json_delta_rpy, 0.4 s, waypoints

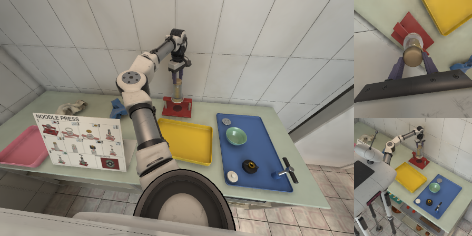R 889 73 1063, 0 0 -100, -84 54 0, 48. Base. Camera 247 8 1472, 63 7 -77, 11 -99 0

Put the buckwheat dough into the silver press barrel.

{"arm": {"position": {"x": -0.7, "y": 0.0, "z": -9.2}, "rotation": {"roll": 0.0, "pitch": 0.0, "yaw": -0.2}, "grip": 0.58}}
